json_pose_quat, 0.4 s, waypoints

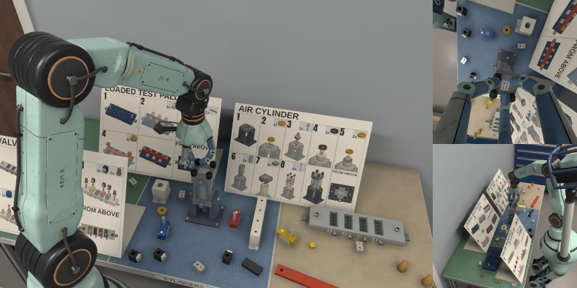R 358 -173 240, 0 1 -100, 96 -27 -1, 21, tips 0 -18 146, 17 9 147, -16 10 147. Base. Camera -355 -417 979, 72 18 -67, 25 -97 0
{"arm": {"position": [0.358, -0.173, 0.240], "rotation": [0.004, -0.795, -0.606, 0.000], "gripper": 0.021, "thumb": [0.000, -0.018, 0.146], "index": [0.017, 0.009, 0.147], "middle": [-0.016, 0.010, 0.147]}, "base": [0.000, 0.000, 0.000]}

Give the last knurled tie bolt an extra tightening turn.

{"arm": {"position": [0.342, -0.174, 0.237], "rotation": [0.003, -0.734, -0.679, 0.004], "gripper": 0.022, "thumb": [0.000, -0.019, 0.146], "middle": [-0.016, 0.010, 0.146]}}
